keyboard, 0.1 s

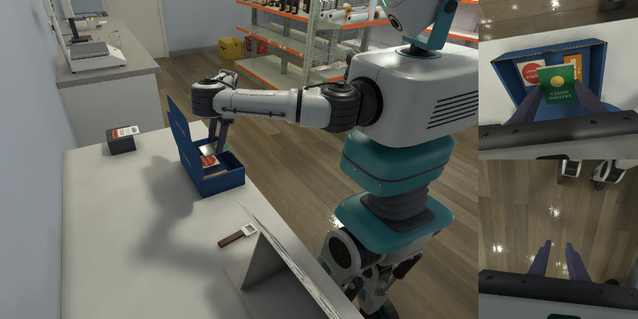R 434 593 1100, 1 100 -1, -92 1 -40, 34. L -103 608 952, -22 97 -12, 45 -1 -89, 73. Base. Camera 1522, -1 58 81, 100 1 0

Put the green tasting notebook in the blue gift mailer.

L> a11 f7 w17 k1 j1 x5
